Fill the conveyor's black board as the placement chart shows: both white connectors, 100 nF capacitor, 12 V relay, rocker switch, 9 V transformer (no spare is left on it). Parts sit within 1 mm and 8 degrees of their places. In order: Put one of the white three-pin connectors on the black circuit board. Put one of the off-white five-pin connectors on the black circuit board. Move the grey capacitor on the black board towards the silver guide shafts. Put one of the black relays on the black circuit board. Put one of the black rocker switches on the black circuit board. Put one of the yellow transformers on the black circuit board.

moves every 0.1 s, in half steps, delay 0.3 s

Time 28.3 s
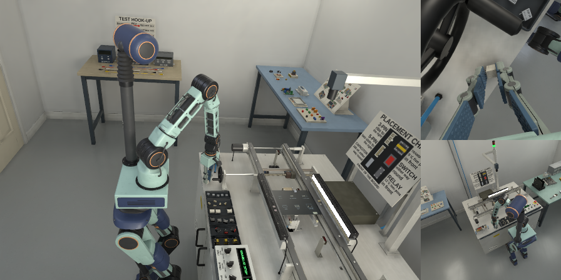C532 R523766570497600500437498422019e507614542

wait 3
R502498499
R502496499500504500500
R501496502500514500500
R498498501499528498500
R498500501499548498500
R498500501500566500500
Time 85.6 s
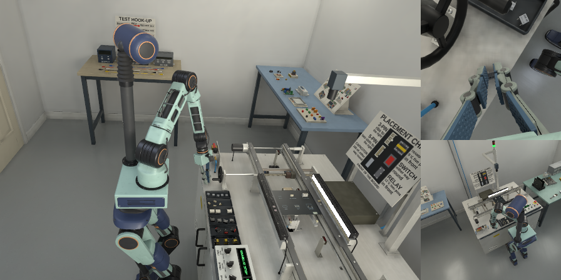C532 R523768570519597482437499423012e484617564

hold
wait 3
R500500500500500500519
hold
hold
hold
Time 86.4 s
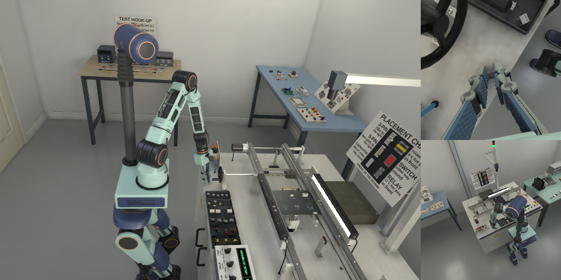C532 R523768570519597483437499423012e484617564

hold
hold
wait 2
R501496497497500499500
R500492500497500497500
R499494503489500487500
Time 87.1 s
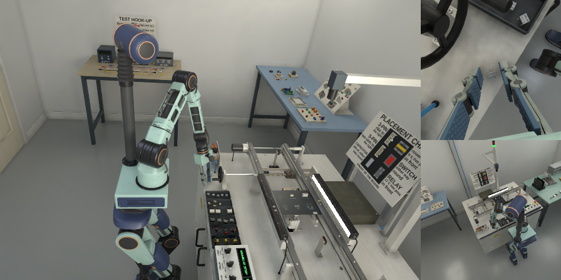C532 R523768570519597483437499423031e484617564

R496500501479500477500
R494502506472500467500
R494504508467500461500
R493504509466498457500
R494504506465498455500
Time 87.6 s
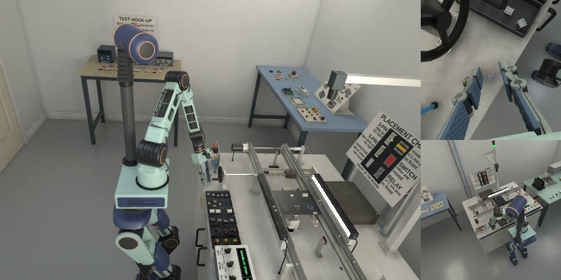C532 R522767570533589469436497423031e469623574

R495504504465498455500
R493506505463500456500
R493504505463500456500
R495504504464500457500
R496502501467498461500
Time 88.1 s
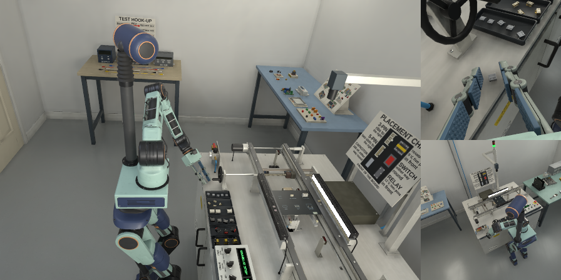C532 R521767572564554445436498424031e444651588

R498502501471498466500
R498502501478500474500
R500504500483500481500
R501506502490500489500
R501508502496500495500
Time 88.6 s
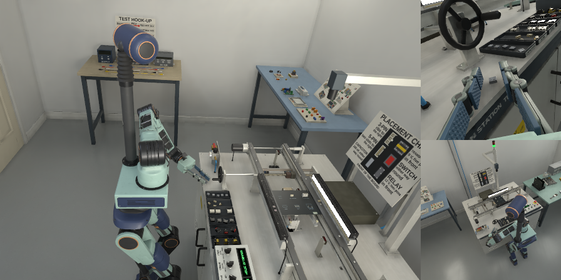C532 R520767573575515436435498424031e436677591

hold
hold
hold
R500502500500498500491
R499506498
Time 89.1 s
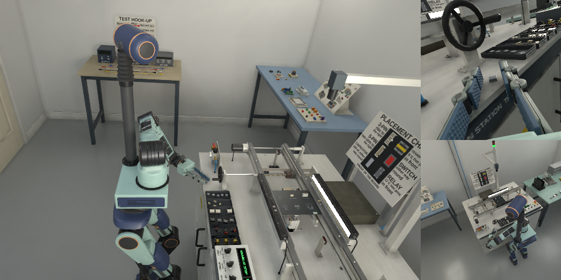C532 R520768573576505435435499424031e436688590

R499508498500500500500
R499510498
R499508498
R500500500
hold
hold
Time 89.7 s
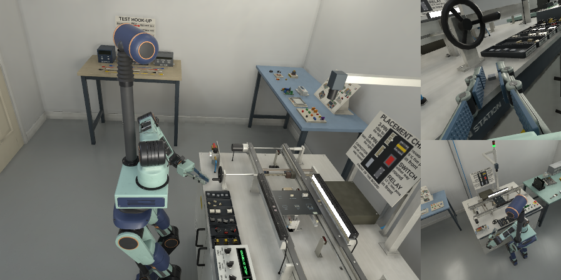C532 R519769573576505435435499424022e436690590

hold
hold
hold
R500500500500500500485
hold
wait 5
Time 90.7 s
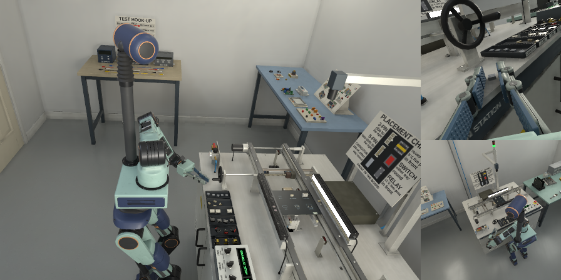C532 R519769573576505435435499424022e436689590

hold
hold
hold
hold
hold
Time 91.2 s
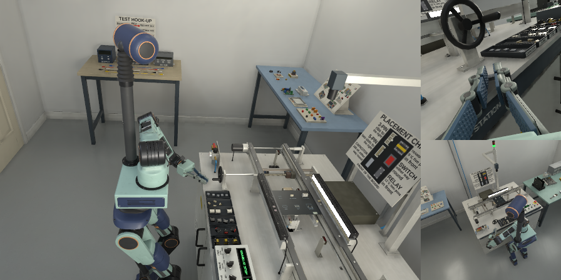C532 R519769573576505435435499424012e436689590

R500490500
R500476500
R501454497
R506434494
R514416485504500505500
R521402476508500510500
R526402470516502516500e499358479
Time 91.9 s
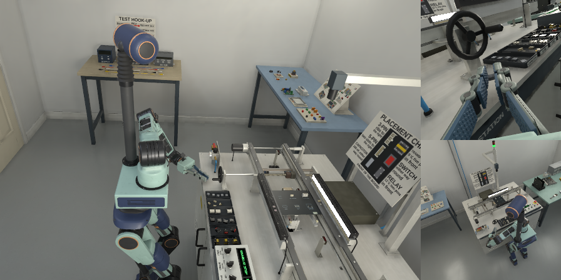C532 R520762572576506436436499423012e435684590

R526410470522502522500
R527414469527502522500
R533418467529504522500
R539422467530506519500
R542428469531506517500
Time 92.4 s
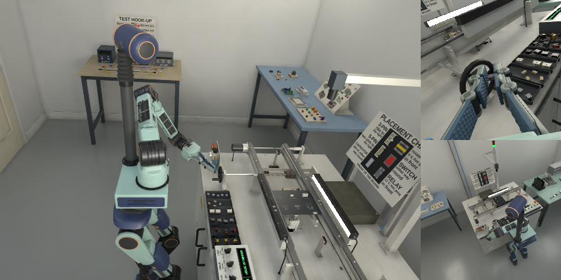C532 R527735564573529439436501423012e436640583

R548434468531508517500
R554440466531508517500
R564452465531510517500e554426411
R572460462531510517500
R580468462531510517500
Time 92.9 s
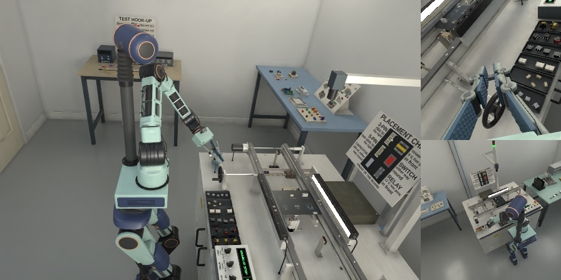C532 R539716555562559448430511429012e451607559

R584476460529512517500
R586486462530512519500
R589494463530512519500
R588500461530512519500
R588504461530512519500
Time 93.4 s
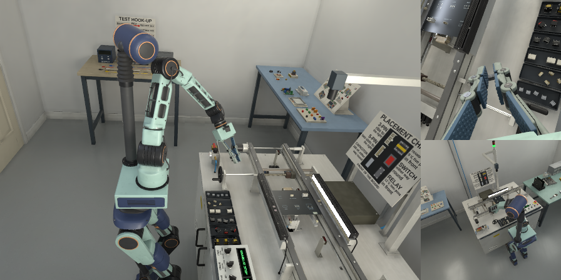C532 R558709546546580461421516441012e465597543

R586508460528512520500
R579514460526514521500
R578516462527514522500
R572516464527514522500
R567516462527516522500
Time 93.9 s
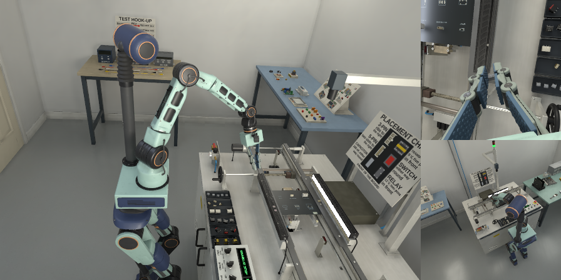C532 R584710534522596482410513458012e492600533

R563520461524518521500
R564528459519524517500e588568474
R567538456513528513500
R559552456506524506500
R546562456500518500500
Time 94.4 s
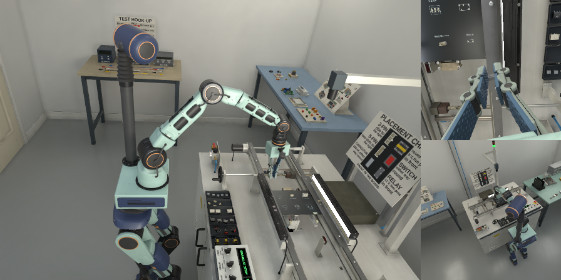C532 R603716524500600502403501476012e519615524

R527560474499510498500
R511552490
R503540497
R498524501
R499510503
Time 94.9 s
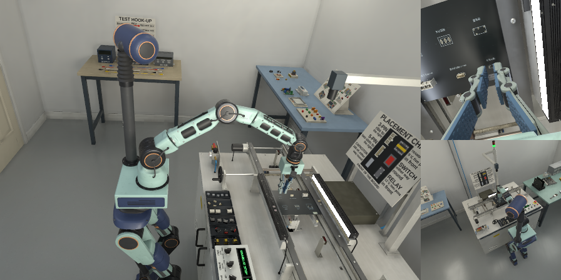C532 R613729515497600505401498490012e531629519

hold
hold
hold
R497502497
R494504494
hold
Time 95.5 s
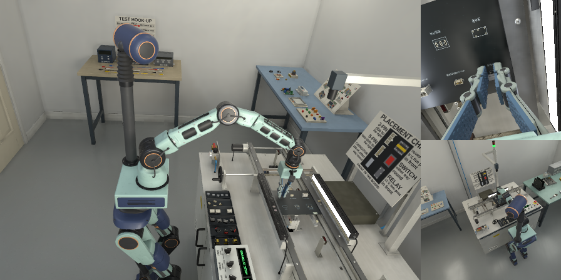C532 R613734515498600505401498489012e532631520

hold
hold
hold
R500504500
R498506501
R497506499
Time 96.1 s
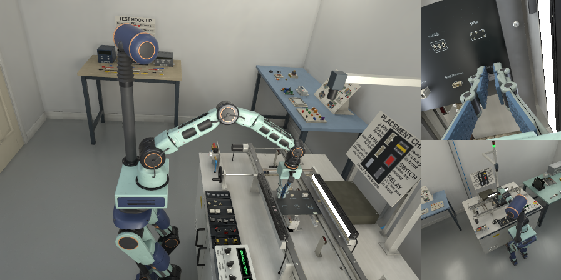C532 R612735515498600505401498489012e532630519

R500500500
R500500500
hold
hold
hold
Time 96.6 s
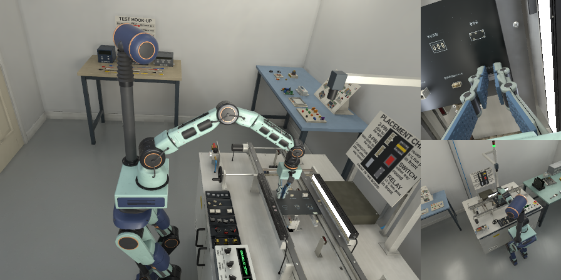C532 R612735515498600505401498489012e532631519

hold
hold
R501500502
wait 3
R501502497
R501504497
hold
hold
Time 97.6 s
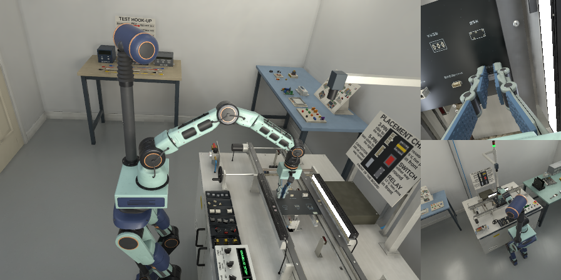C532 R612735515498600505401498489012e532631519

hold
R499502498
hold
R500504500
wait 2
R501502502500500500514
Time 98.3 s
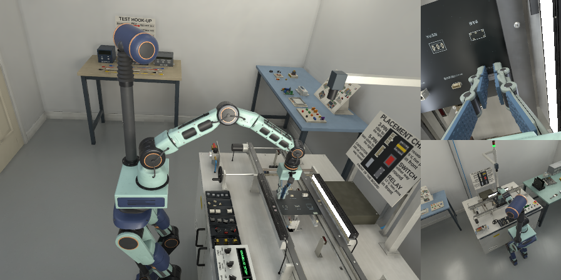C532 R612736514498600505401498489012e532631519

R501502502500500500509
hold
hold
hold
hold
R500492500
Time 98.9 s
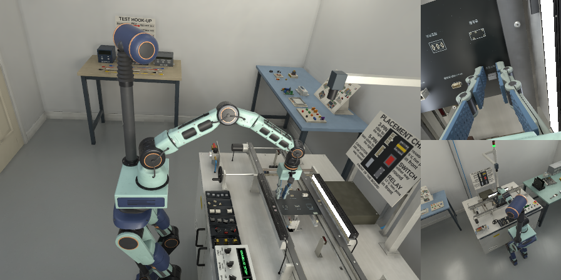C532 R612736515498600505401499489021e532631519

R498478501
R493454498
R482436496500498500500
R464422493498490501500
R446418491497482499500
R441434489497472499500
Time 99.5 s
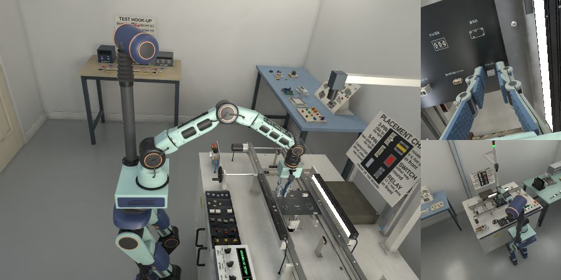C532 R611729514498600505401499489021e529626519

R440452487496466501505
R438468486495462504500
R433476485495462504503e448456497
R437492482496462501500
R439512477496462501500
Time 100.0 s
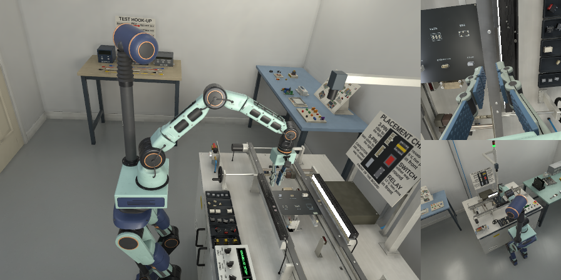C532 R599712512499600503405500470021e516611517

R436532474495464504500
R433546472495464504503
R436558474495464504500
R438564479497464503500
R442566484497464503500
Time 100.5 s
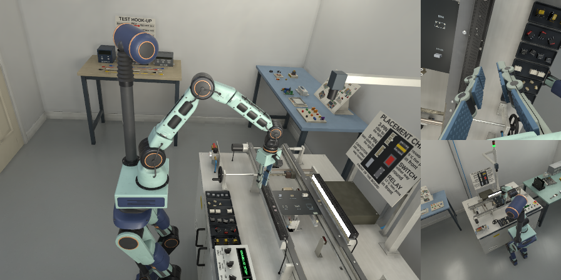C532 R579714505497600497424496436024e502600513

R443564488497462503500
R446560491495462504500
R446558491495464504506
R449556494497464503500
R452556495498466505500
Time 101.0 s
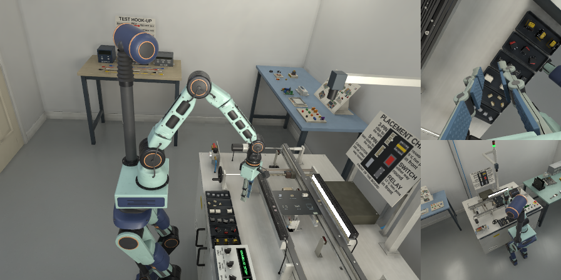C532 R563732501497600493451492413027e502599511

R456562501499472503496e524516485
R459568504499480503500e533522478
R470560500501490502500e536524483
R482550498e534524488
R492534496e526518491
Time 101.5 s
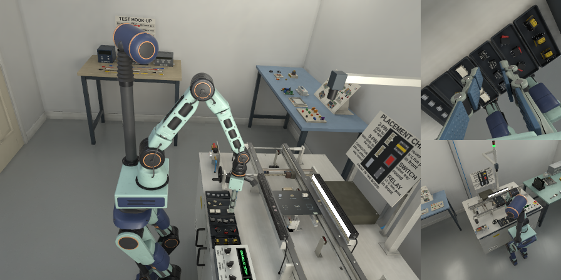C532 R550749500497599489480488403031e507603509

R497520499e516512492
R500508500e507504495
Re501502497
hold
hold
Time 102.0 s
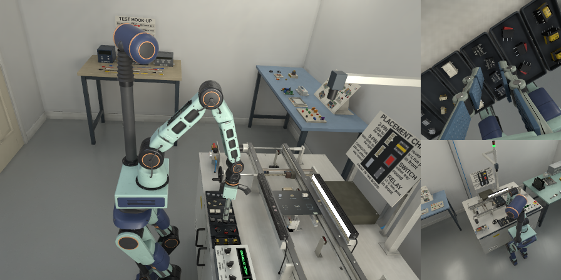C532 R547758499496599489483488402029e513607507

R502506499500500500497
R501514497500500500494
R499520498
R499520498
R499516498
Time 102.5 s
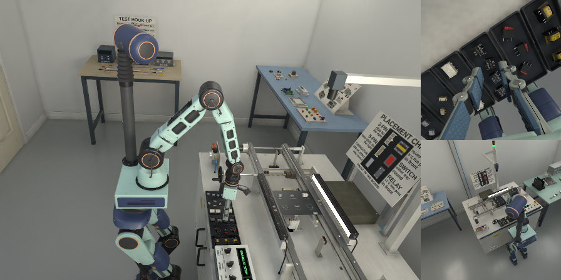C532 R546759499496599489482488402028e514608506

R502510499
R500506500500498500500
R500502500500498500503
R500500500500500500503
R500498500500500500503
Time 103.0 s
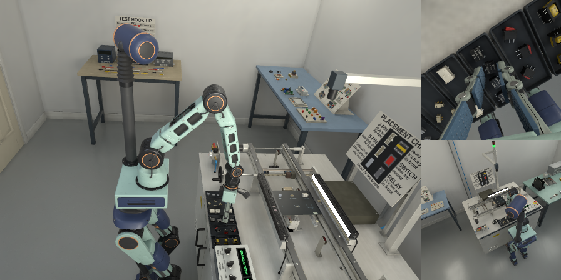C532 R547764499496599489483488402023e518611507

R500500500500500500495
hold
hold
hold
hold
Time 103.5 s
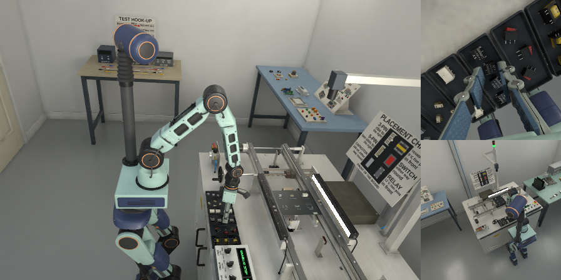C532 R547764499496599489483488402024e517611507

R499504498
R499508498
R499508498
R500506500
R502506499
R502506499
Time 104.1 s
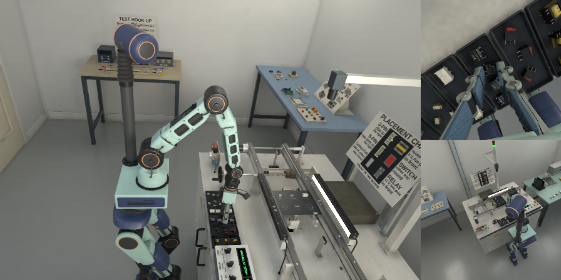C532 R546765499496599489483488402021e519612507

R500500500
hold
hold
hold
hold
hold
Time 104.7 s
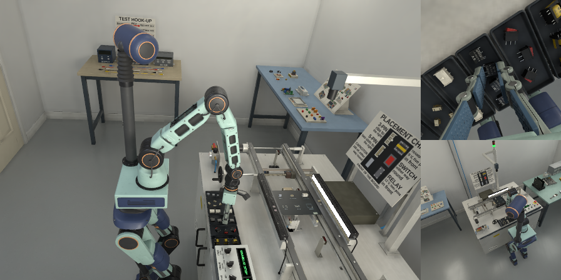C532 R547766499496599489483488402021e519612507

R500500500500500500494
hold
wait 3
R500500500500500500495
hold
hold
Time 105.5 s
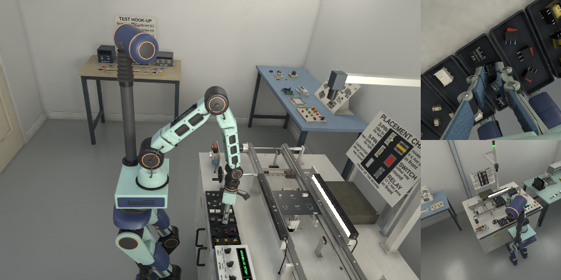C532 R547766499496599489483488402018e519612507

R501490502
R499478504
R499462515
R495452529500504500500
R485462556499524498500
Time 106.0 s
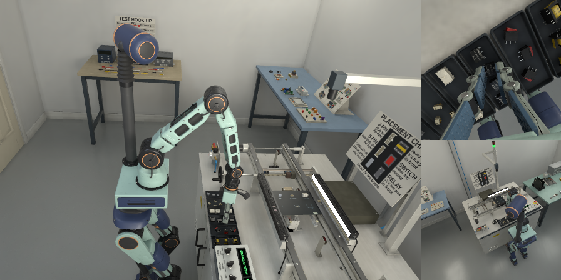C532 R547763499496599489483488402018e517610507

R476480578500548494500
R471486586502564493500
R469480581504572492500
R468464579504574492500
R471450580504568492500
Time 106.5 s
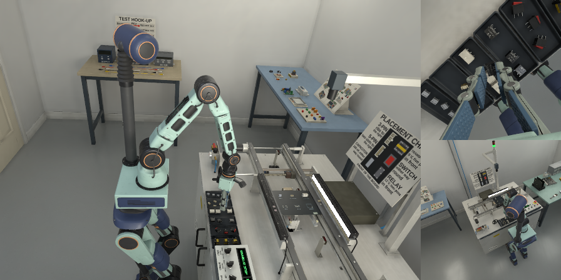C532 R543755513497599489459489409018e509605514

R469444583502566495500e423470535
R467442581503564497500e425474528
R468444585503562497500
R468452585502564495500
R469470589504570494500
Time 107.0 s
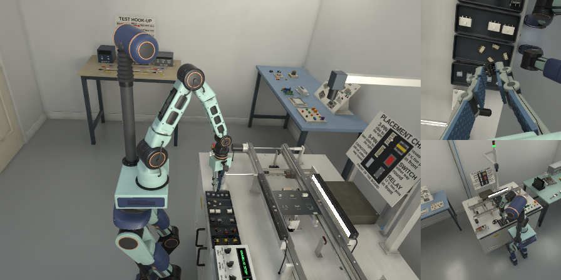C532 R534743535499600494412496453018e492598526

R468490591505574496500
R469522583505574496500
R475552574505574496500
R482574565505568496500
R490582556505558496500
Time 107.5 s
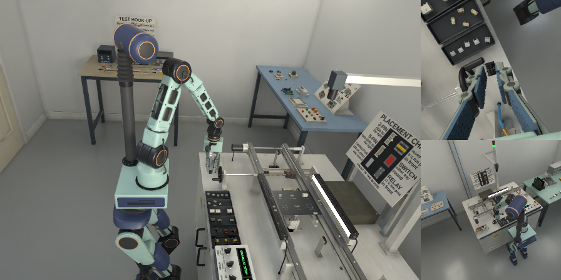C532 R523736561501600497403502524018e477596536

R492580543506536498500
R494574532504516499500
R498564520502506499500
R499552511502502499500
R501534504
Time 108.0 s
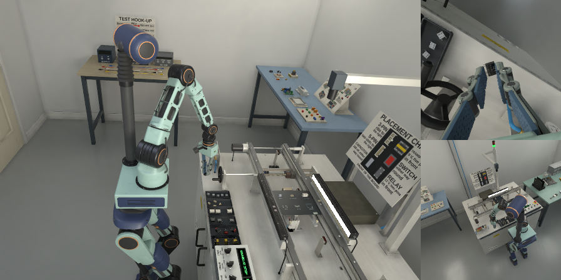C532 R520757575503600499422503562018e483609556

R502520499e510514509
R502510499
hold
hold
hold
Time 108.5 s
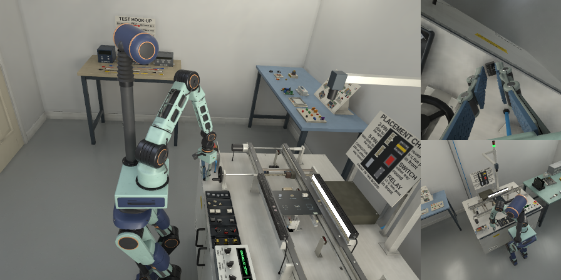C532 R520766577503600500422503563018e487615561

R501502497
R501506497
R501508497
R500500500
hold
hold
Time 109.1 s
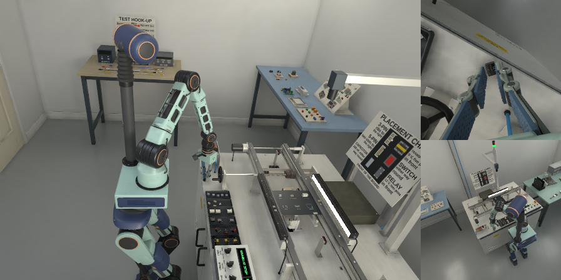C532 R520766576503600500422502563018e488615561

hold
hold
hold
R502500499500500500519
hold
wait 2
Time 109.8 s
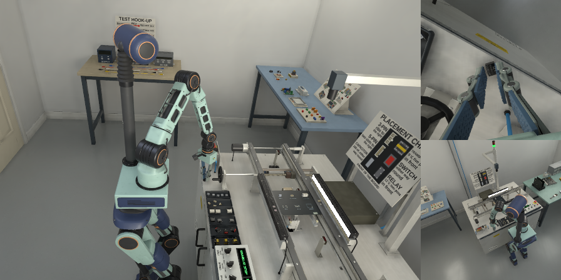C532 R520766576503600500422503563019e488615561

hold
hold
R500488500
R498476501
R495464504496494495500
R492462507490488491500
